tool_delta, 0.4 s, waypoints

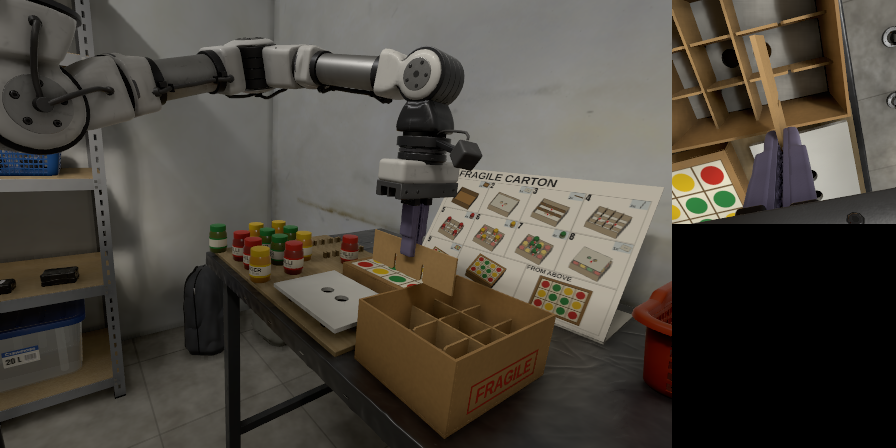R 115 132 462, -1 100 0, -83 0 -56, 2. Base. Camera 302, 1 22 98, 100 -6 0

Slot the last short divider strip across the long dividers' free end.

R554516506500500500498
